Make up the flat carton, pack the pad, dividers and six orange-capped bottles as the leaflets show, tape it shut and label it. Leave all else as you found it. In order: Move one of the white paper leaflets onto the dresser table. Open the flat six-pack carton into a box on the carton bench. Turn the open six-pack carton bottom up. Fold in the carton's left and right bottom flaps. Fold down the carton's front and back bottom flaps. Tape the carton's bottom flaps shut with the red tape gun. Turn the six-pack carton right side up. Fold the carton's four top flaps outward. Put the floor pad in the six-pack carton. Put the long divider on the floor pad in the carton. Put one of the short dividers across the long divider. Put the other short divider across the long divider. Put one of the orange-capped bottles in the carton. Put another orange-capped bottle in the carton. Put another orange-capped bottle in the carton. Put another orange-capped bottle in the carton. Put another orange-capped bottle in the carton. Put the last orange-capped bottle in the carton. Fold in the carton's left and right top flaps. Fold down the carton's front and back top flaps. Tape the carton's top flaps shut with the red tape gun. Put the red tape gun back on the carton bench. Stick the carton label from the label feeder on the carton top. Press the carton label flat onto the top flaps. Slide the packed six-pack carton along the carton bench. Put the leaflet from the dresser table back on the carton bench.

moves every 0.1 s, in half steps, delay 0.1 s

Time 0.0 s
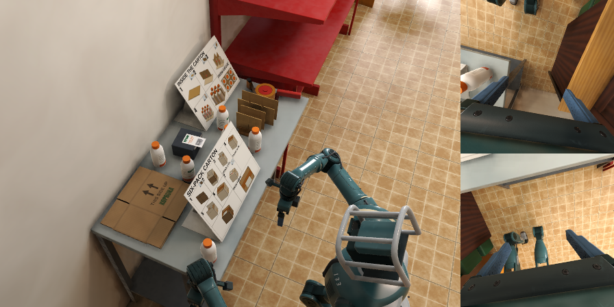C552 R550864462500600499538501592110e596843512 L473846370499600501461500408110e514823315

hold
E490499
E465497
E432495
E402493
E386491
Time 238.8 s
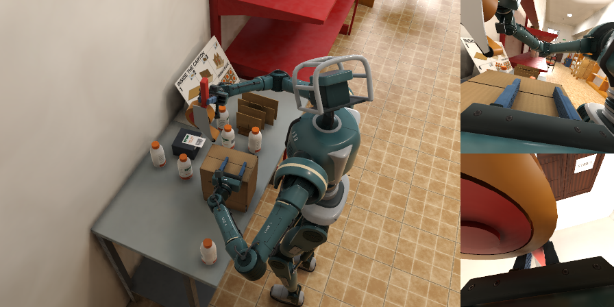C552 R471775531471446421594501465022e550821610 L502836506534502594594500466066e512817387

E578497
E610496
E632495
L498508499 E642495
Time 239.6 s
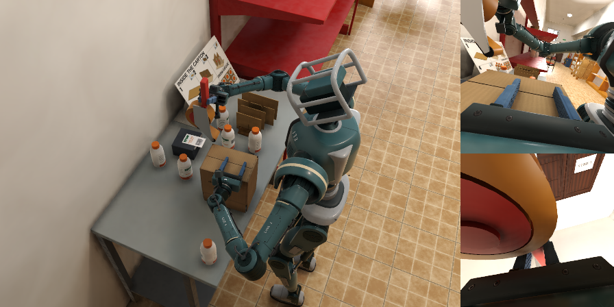C552 R471775531471446421594501465022e550821610 L502836506534502594594500466066e512817387

hold
hold
hold
hold
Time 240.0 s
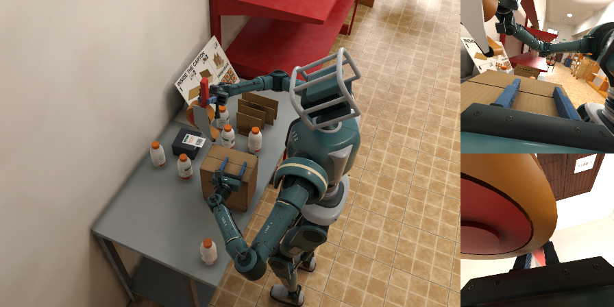C552 R471775531471446421594501465022e550821610 L502836506534502594594500466066e512817387

hold
hold
R476504492499500494500
R455510486496500491500
R443514480496500489500 L500510498
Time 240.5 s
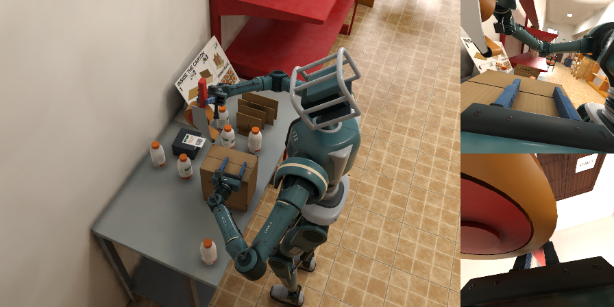C552 R466776530469446422594497465022e547821607 L502836506534502594594500466066e512817387

R446514482495500487500
R446510484495500487500
R446510484493502487500 L500512498
R448512482495502487500e472492469
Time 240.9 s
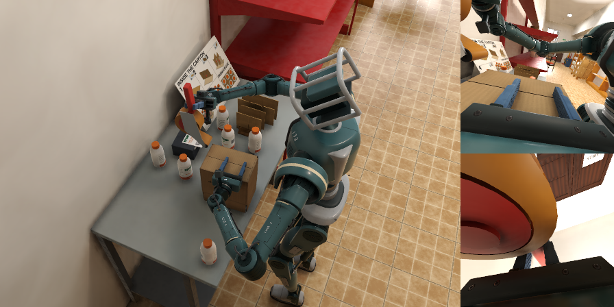C552 R456779527465446423593489465022e542820602 L502836506534502594594500466066e512817387

R448514482495500487500
R448512484495500487500
R450516483495502487500
R460526493495502487500
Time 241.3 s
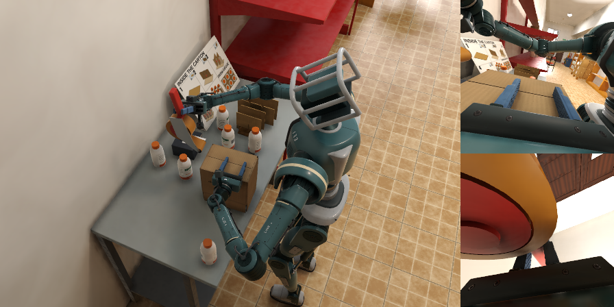C552 R445782523460447425591478466022e536819594 L502836506534502594594500466066e512817387

R470538504495500487500
R477542509493500485500 L500512500
R481540506493500487500
R478540504495500487500
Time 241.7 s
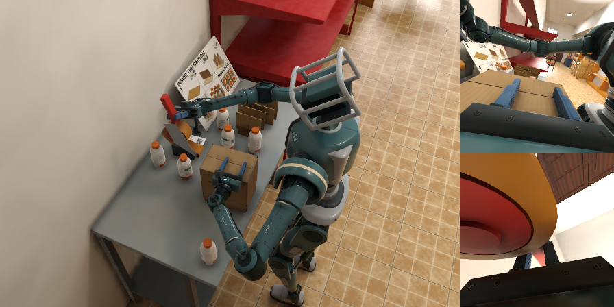C552 R439791524453449428588467467022e534822589 L502836506534502594594500466066e512817387

R478542504495500487500
R479540506495500487500
R482540510495500487500e499504494
R487538507496500489500
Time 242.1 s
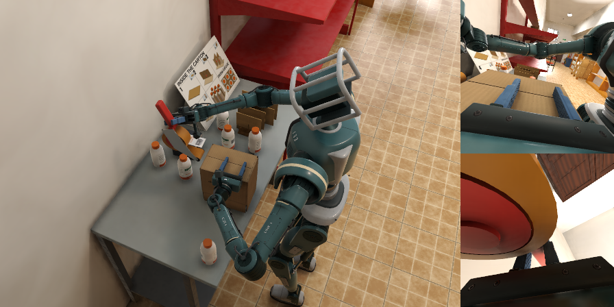C552 R435800525449451429585457468022e533823587 L502836506534502594594500466066e512817387

R493536503496502491500
R496536499497500493500
R498532500497500494500
R498522498499500496500
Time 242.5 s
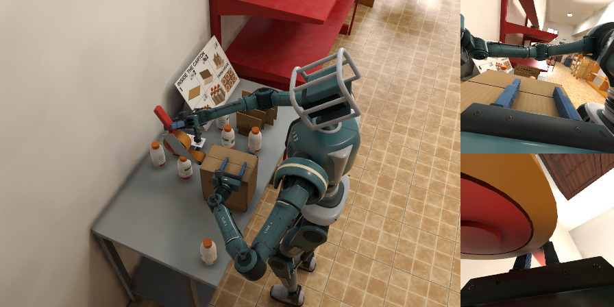C552 R434808525446452431582452469022e534827586 L502836506534502594594500466066e512817387

hold
hold
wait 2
R500498500
R504498499
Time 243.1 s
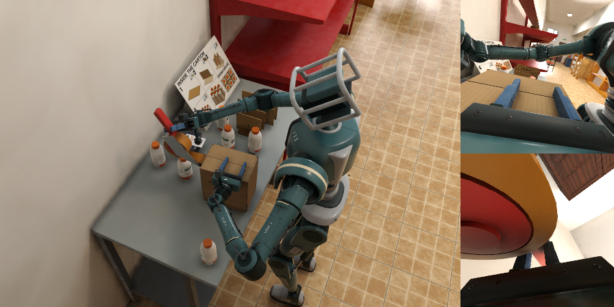C552 R434809525445453431582452469022e534827585 L502836506534502594594500466066e512817387

R506498499
R506500497
R505500495
R506500497
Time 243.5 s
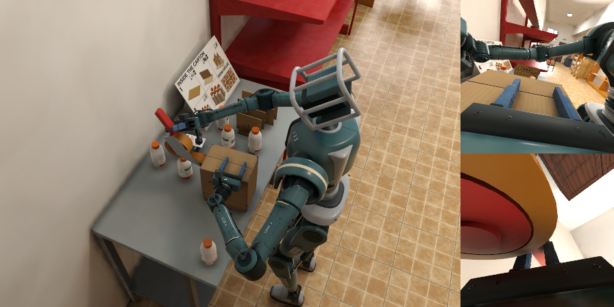C552 R435809525445453431582452469022e535828586 L502836506534502594594500466066e512817387

R506498497
R506498497
R506498497
R504500499
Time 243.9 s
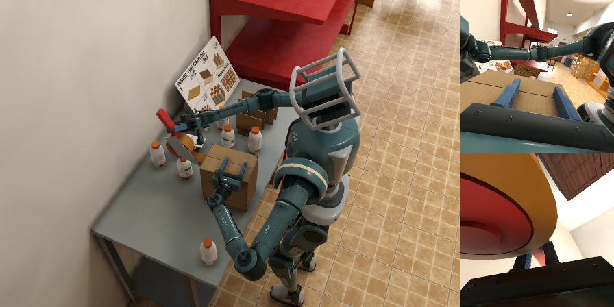C552 R436809524445453431582452468022e536829587 L502836506534502594594500466066e512817387

R505500495
R507500495
R500498500500500500500 L500500500500500500500
R496498501497500496500
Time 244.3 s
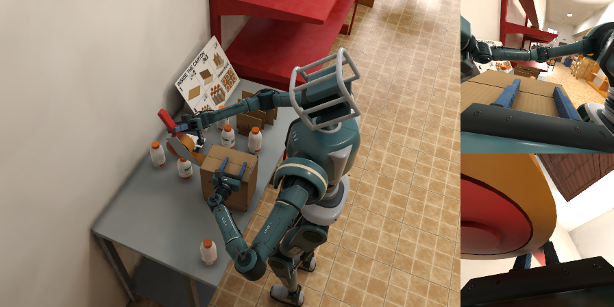C552 R437809524446452430583453468022e536829588 L502835506534502594594500466066e512817387

hold
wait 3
R500498498 L500506500
L498510500
L500512500
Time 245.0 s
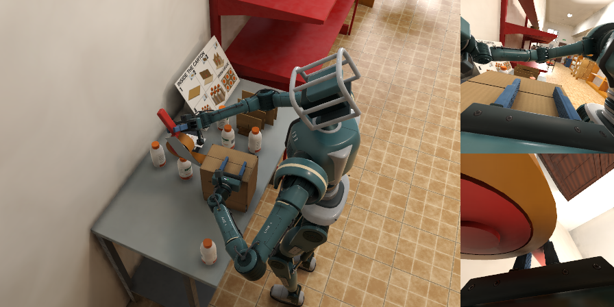C552 R437809524446453431582452468022e536829587 L502835506534502594594500466066e512817387

R502500498499500496500 L500514500
R504500497
R506500497
R506500497497498496500
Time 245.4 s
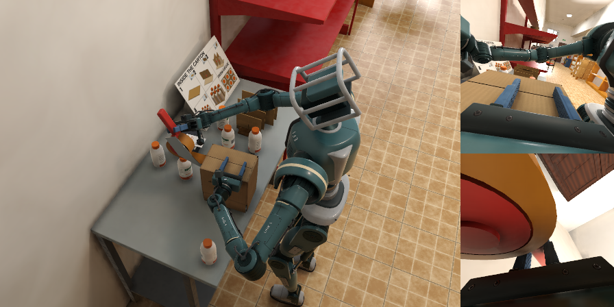C552 R437809524446453431582453468022e537829588 L502836506534502594594500466066e512817387

hold
R501496496
R501492496
R502488498
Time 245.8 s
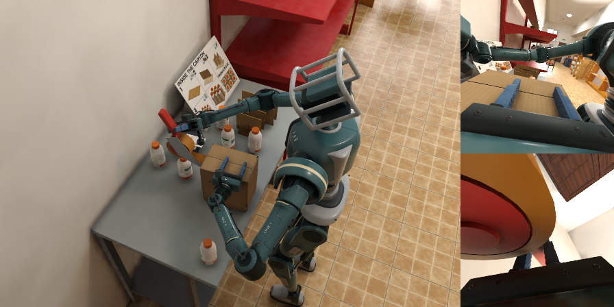C552 R438808524446452430583453468022e537829588 L502836506534502594594500466066e512817387

R502486500
R502484498
R502484498
hold
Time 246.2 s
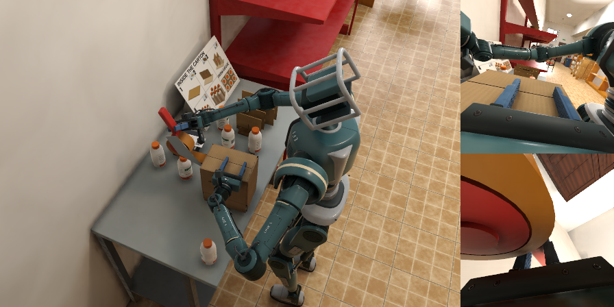C552 R438806524447452430583454468022e537828589 L502836506534502594594500466066e512817387

hold
R500498498
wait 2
R500492498
R499486496
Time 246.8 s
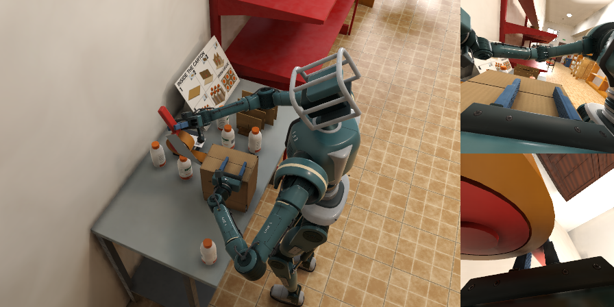C552 R438805524446452430583453468022e536828589 L502836506534502594594500466066e512817387

R501480496
R503478495497500496500
R505476495498500498500
R505476495500500498500
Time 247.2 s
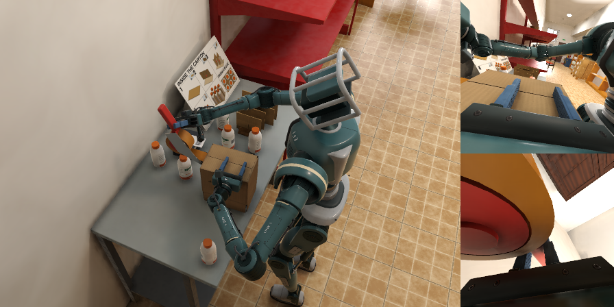C552 R438801523447452430583454468022e536826589 L502836506534502594594500466066e512817387

R507474495500500498500
R509474494500500500500
R513474493500500502500
R517474491498498502500
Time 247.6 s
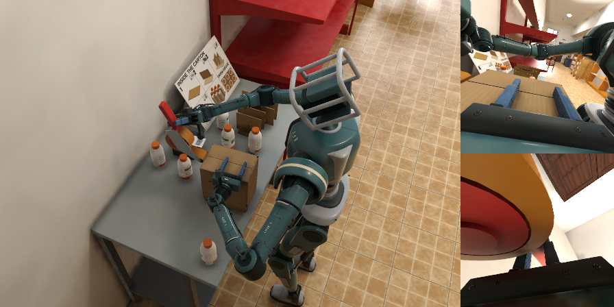C552 R440796522448452430584458467022e536825591 L502836506534502594594500466066e512817387

R520476490499498504500
R524480489501500506500
R525484491503500506500
R523488491503500506500
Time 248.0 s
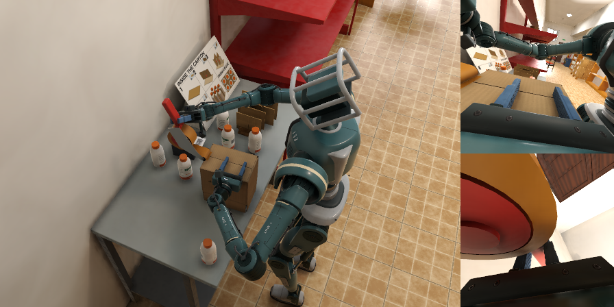C552 R444791520451450429586462467022e538825593 L502836506534502594594500466066e512817387

R525488491504500509500
R528488488502500512500
R534488487502500512500e511504512
R538488486504500511500
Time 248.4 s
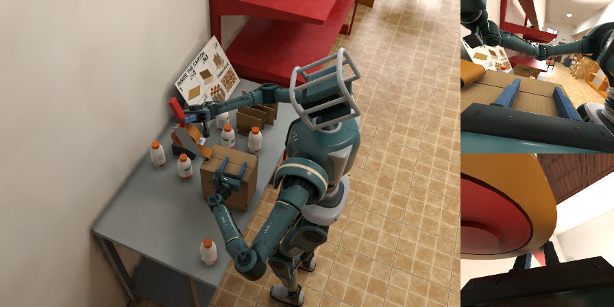C552 R450789518454448428589468466022e540827595 L502836506534502594594500466066e512818387

R542488484505500513500
R544488483505500513500
R544490483505498513500
R543490481505498513500
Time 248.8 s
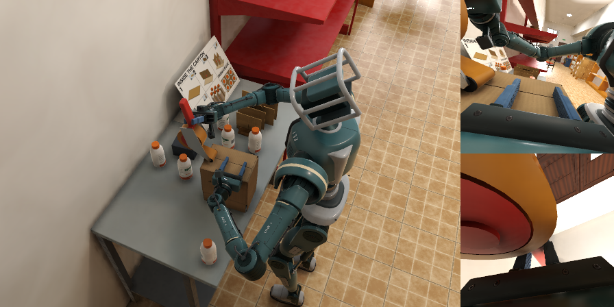C552 R459787515459447426591478465022e543829597 L502836506534502594594500466066e512818387

R538492485505500513500
R530492488504500509500
R517494495501500506500
hold
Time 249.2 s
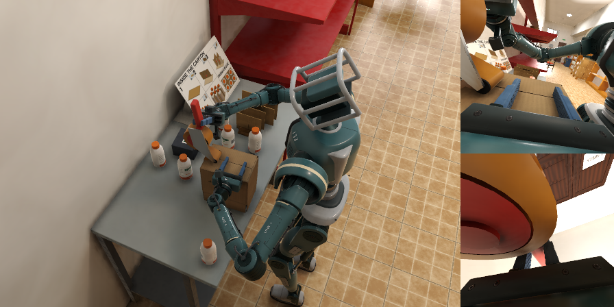C552 R467785512463446424593486465022e544831598 L502836506534502594594500466066e512818387

hold
hold
hold
R489498504
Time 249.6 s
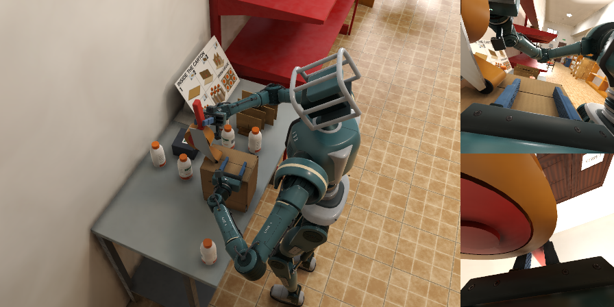C552 R467785512463446424593487465022e545831598 L502836506534502594594500466066e512818387

R477496509500500498500
R469498510
R467498510
R469500510
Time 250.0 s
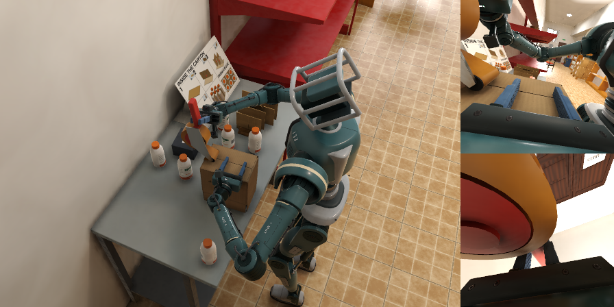C552 R462785514463446424593486465022e542829597 L502836506534502594594500466066e512818387

R473500507
R482502503
R490502502
R496504501
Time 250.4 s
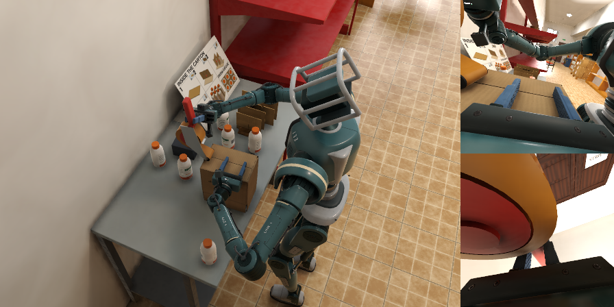C552 R458785516463446424592486465022e540827596 L502836506534502594594500466066e512818387

hold
R500502500
R500504500
R498504500
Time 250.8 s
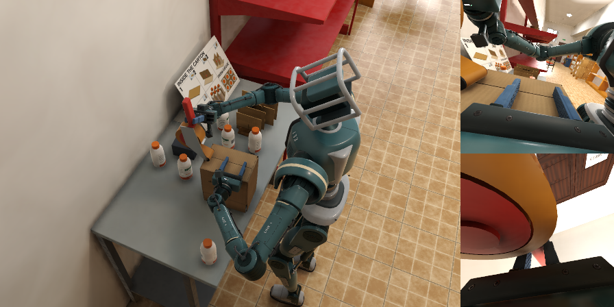C552 R458786516463446425592485465022e541828595 L502836506534502594594500466066e512818387

R498506500
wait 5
R498506498502500502500
R497506496504500501500
R505506495
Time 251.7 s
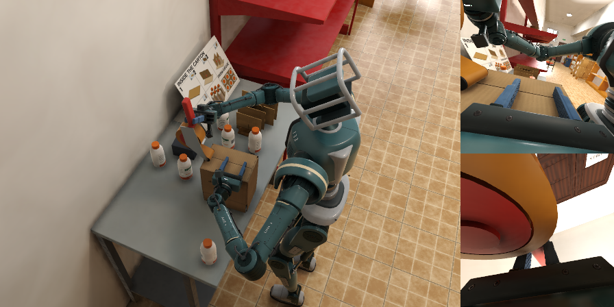C552 R458786515462447424592485465022e540827595 L502836506534502594594500466066e512818387

R513504493503500504500
R519504492503500504500
R520504490503500504500
R522504490503500504500
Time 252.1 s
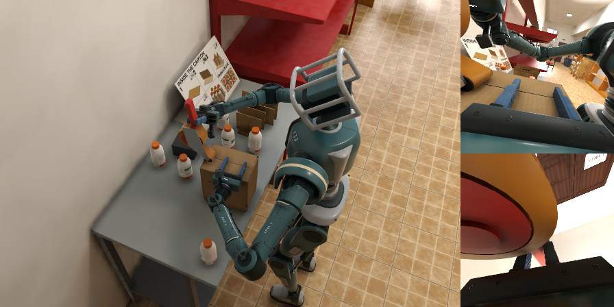C552 R461786514463447424593486465022e541828596 L502836506534502594594500466066e512818387

R523504491503500504500e510502510
R521504492503500504500
R521504492503500504500
R519504492503500504500
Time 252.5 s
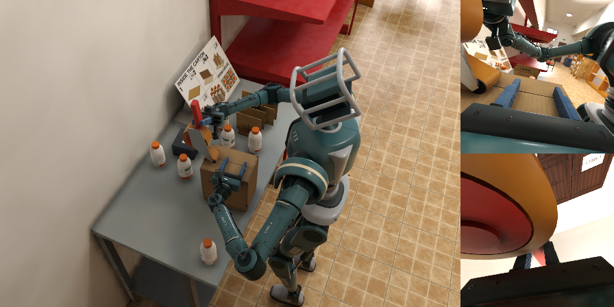C552 R466785512464446424593488465022e544830598 L502836506534502594594500466066e512817387

R515504493503500504500
R509504494
hold
hold
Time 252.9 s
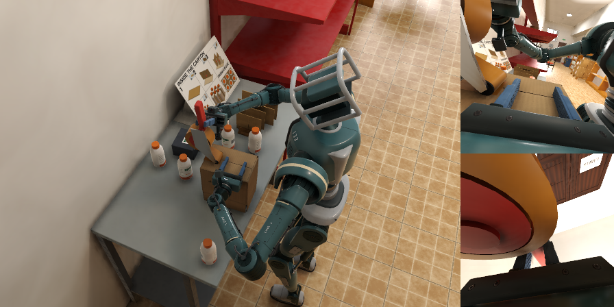C552 R468785511465446423593489465022e545831598 L502836506534502594594500466066e512817387

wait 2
L498504498498500500500
L498498498494500501500
L497492494493500503500
L496490489493500503500
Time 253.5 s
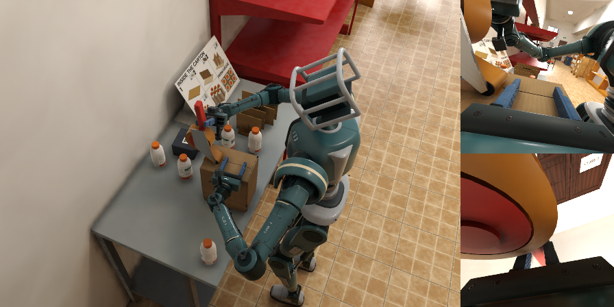C552 R468785511465446423593489465022e545831598 L502835506534505594594500466066e512817387

L491492473491500504500
L484494458489500504500
L480498451487500505500
L481502455487500505500
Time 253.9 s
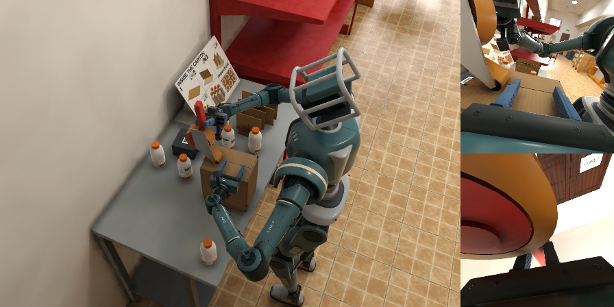C552 R468785511465446423593489465022e545831598 L499834499534513593594500466066e514810384

L488506470
L495510487
L499512496
L500512500
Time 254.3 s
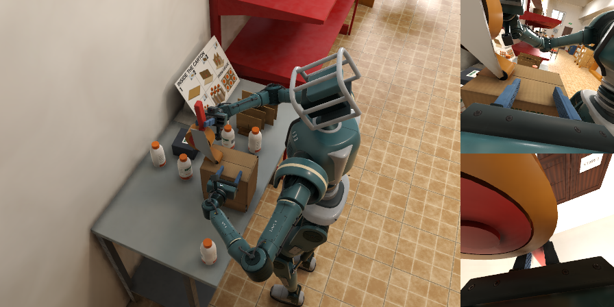C552 R468785511465446423593489465022e545831598 L497835493533518592594500466066e517805381

L500508500
R502504500 L500508500
R515502495503500506500 L500508498498500500500
R530500488506500509500
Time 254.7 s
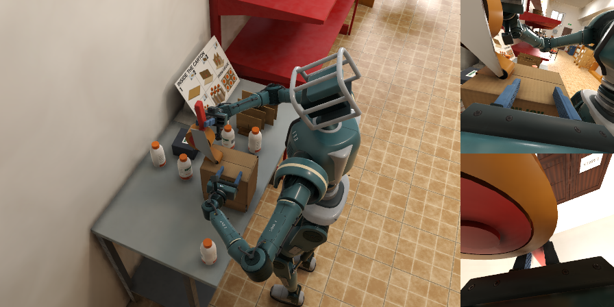C552 R469785511465446423593490465022e545831598 L497836493534517593594500466066e517805381

R542500484506500511500
R548500483507500513500 L498508500
R551500482507500515500
R553502480507500515500
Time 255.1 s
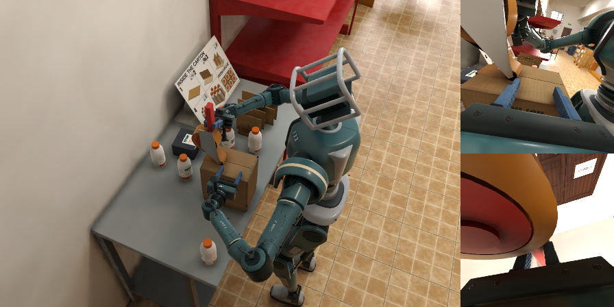C552 R479784508470446421593500464022e548834600 L497836493534517593594500466066e517805381

R553504478505498513500
R551504478505498513500
R530506486
hold
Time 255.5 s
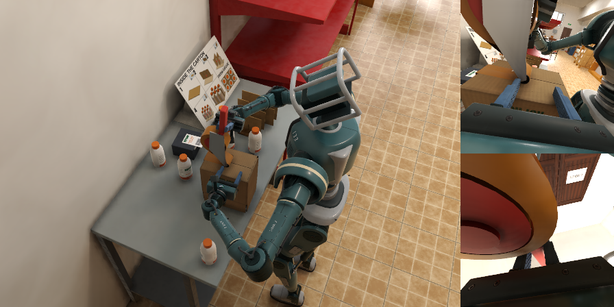C552 R489783504475446420593509465022e550836600 L497836493534517593594500466066e516805381

R500506500502500500500
Re502492508
hold
hold
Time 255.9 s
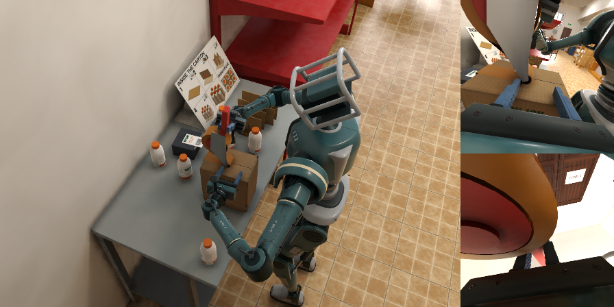C552 R489783504475446420593509465022e550836600 L497836493534517593594500466066e516805381

hold
R496508501
R494508503 L496508501 B499501500
R493508503 L494508503 B498501500
R491508506 L493508505 B496502500
R489508508 L491508508 B495502500
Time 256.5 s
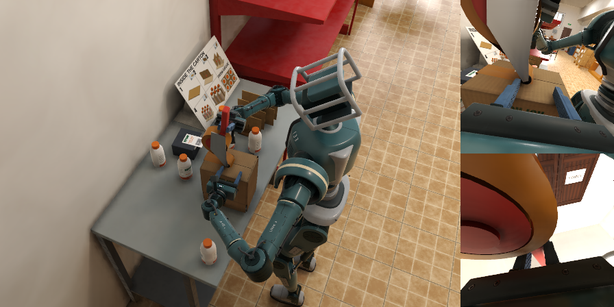C552 R489783503475446420593509465022e551835600 L497836493534517592594500466066e516806381

R488506511 L488508511 B493503500
R486508513 L486508511 B492503500
R483508516 L484508513 B491504500
R481508516 L485508515 B491504500
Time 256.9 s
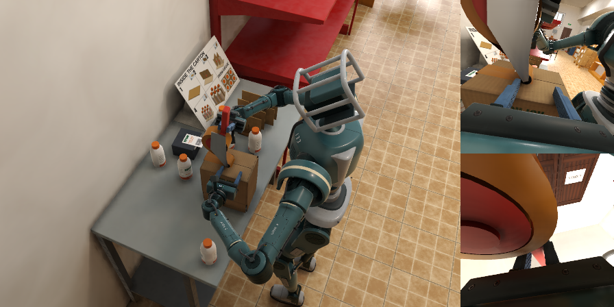C552 R489783504475446420593509465022e553834598 L497836493534517592594500466066e517809381

R479508518 L481508518 B490505500
R479508520 L479508518 B489505501
R478506523 L479508520 B487506501
R478506523 L479508520 B487506500
